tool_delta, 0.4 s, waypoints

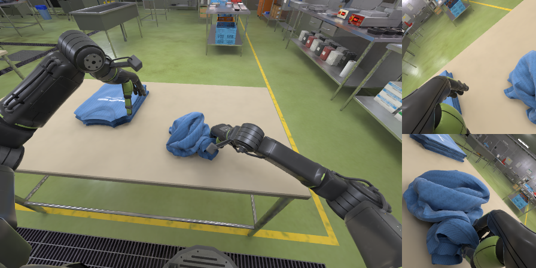R 61 479 402, -7 98 16, -40 -18 90, 4, tips 17 44 120, 21 64 125, 4 63 125, -12 58 122, -28 60 109. L -229 309 458, 0 100 0, -10 0 -100, 96, tips 15 12 123, 21 -106 124, 4 -106 125, -13 -107 122, -28 -104 102. Base. Head 6 46. Camera 1333, 0 72 70, 100 0 0

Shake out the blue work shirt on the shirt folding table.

R494526405490500500496t502520490i499481494m500492497r500499500l500499500 L500500500500500500500 B500500500 E500500
